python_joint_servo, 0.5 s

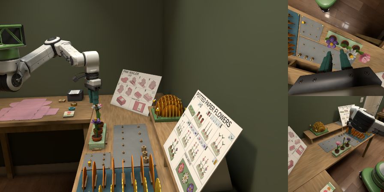R joints -3 108 85 134 73 81 81, 551 -333 1029, 0 0 -100, 52 85 0, 27. Torso joints 374. Base. Camera -579 -1016 1445, 90 32 -29, 33 -94 -1
arm.servo_j([-0.057, 1.889, 1.483, 2.334, 1.283, 1.415, 1.422])
arm.gripper.move(0.027)
torso.move(0.374)
base.move(0.000, 0.000, 0.000)

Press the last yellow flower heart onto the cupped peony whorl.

arm.servo_j([0.244, 1.836, 1.667, 2.394, 1.453, 1.314, 0.912])
